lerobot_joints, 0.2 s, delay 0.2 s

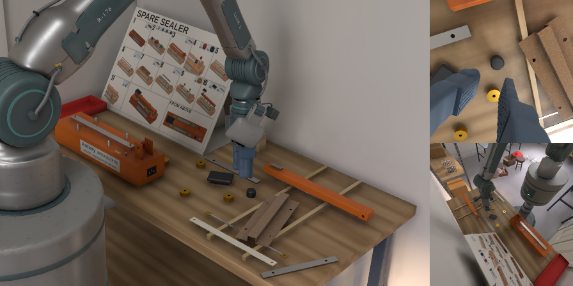R joints -2 48 102 -14 35 -140, 565 -19 68, -8 -15 -99, -42 -89 17, 28. Torso joints 255. Base. Camera -418 -1043 895, 58 67 -47, 77 -64 4
{"j1.pos": -1.8, "j2.pos": 48.5, "j3.pos": 101.7, "j4.pos": -14.5, "j5.pos": 35.3, "j6.pos": -140.4, "grip.pos": 31, "t1.pos": 255.0, "forward.pos": 0.0, "left.pos": 0.0, "turn_left.pos": 0.0}

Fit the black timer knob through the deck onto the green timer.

{"j1.pos": -0.5, "j2.pos": 52.7, "j3.pos": 99.8, "j4.pos": -16.4, "j5.pos": 32.6, "j6.pos": -139.8, "grip.pos": 31, "t1.pos": 255.0, "forward.pos": 0.0, "left.pos": 0.1, "turn_left.pos": 0.0}
